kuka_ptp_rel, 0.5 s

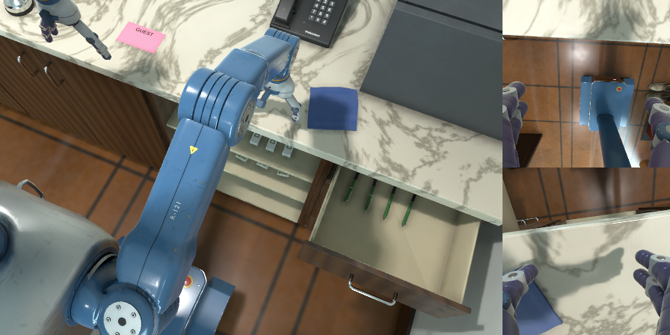R joints 120 1 67 0 -52 -86, 660 -229 264, 0 0 -100, 8 100 0, 107, tips 0 -63 146, 12 61 147, -12 61 147. L joints 154 0 97 0 -55 90, 546 225 421, 0 0 -100, 0 -100 0, 126, tips 0 75 145, 12 -74 147, -12 -74 147. Torso joints 767. Camera 108 -401 1208, 36 15 -92, 40 -92 0

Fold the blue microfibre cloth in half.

R: PTP_REL {A1 1.49, A2 4.75, A3 -1.75, A4 -0.90, A5 -2.07, A6 15.21}
R: GRIP(74.9)
R: SET_thumb({thumb_x 0.0, thumb_y 11.0, thumb_z 0.6})
R: SET_index({index_x 0.0, index_y -20.5, index_z 0.4})
R: SET_middle({middle_x 0.0, middle_y -20.5, middle_z 0.4})
